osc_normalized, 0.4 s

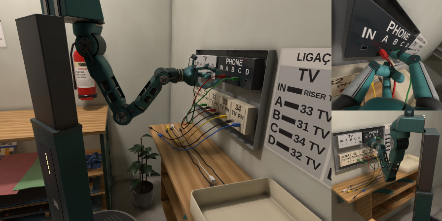R 377 -472 383, 23 -97 2, -97 -23 -2, 28, tips 0 30 107, 16 9 152, -17 10 153. Base. Camera -421 -826 493, 75 60 -30, 63 -78 1

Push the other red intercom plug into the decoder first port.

[-0.002, 0.002, 0.001, 0.000, 0.000, 0.000, 0.73, 0.000, 0.000, 0.000, -0.056, -0.030, 0.000, 0.058, -0.030, -0.002, 0.000, 0.000, 0.000]
